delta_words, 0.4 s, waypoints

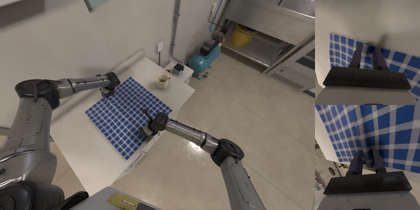R -82 664 140, -56 82 -12, 59 50 64, 30. L -379 664 408, -56 82 -12, 58 50 65, 30. Base. Head 18 64. Camera 697, 0 90 44, 100 0 0

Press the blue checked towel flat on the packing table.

R right 6 down 1 away 7 tipaway 3 tipright 3 L right 6 down 1 away 7 tipaway 3 tipright 3 B500500500 E500500
